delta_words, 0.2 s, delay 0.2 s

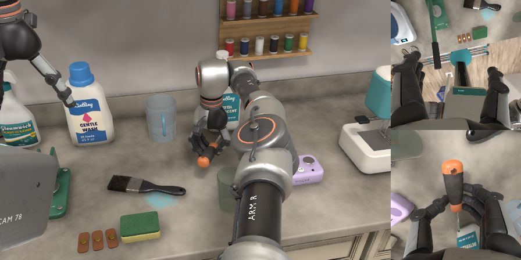R 35 669 844, 0 100 0, -92 0 38, 22, tips 0 -21 144, 23 20 146, 0 19 146, -23 18 146. L -310 351 600, 0 100 0, 99 0 -12, 126, tips 0 76 145, 23 -74 147, 0 -74 147, -23 -74 147. Base. Camera 1670, -1 58 81, 100 1 0

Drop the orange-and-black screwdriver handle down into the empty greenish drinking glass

R up 10 near 4 tipaway 2 ccw 1 close 15t500528487i500482494m500485495r500485495 L right 0 B500500500
